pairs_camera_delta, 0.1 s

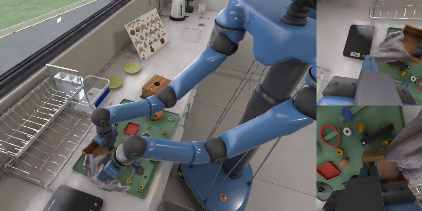R -232 202 944, -1 70 71, -60 57 -56, 9. L -214 268 745, -61 61 50, 24 -46 86, 4. Base. Camera 1737, 1 -70 -71

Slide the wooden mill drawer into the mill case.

R: position x=+0 y=+0 z=+0 rotation rx=+0.0 ry=+0.0 rz=+0.1 grip=-9 | L: position x=+6 y=-12 z=+1 rotation rx=-0.1 ry=+0.0 rz=-0.1 grip=-4 | base forward=+0 left=+0 turn_left=+0.0
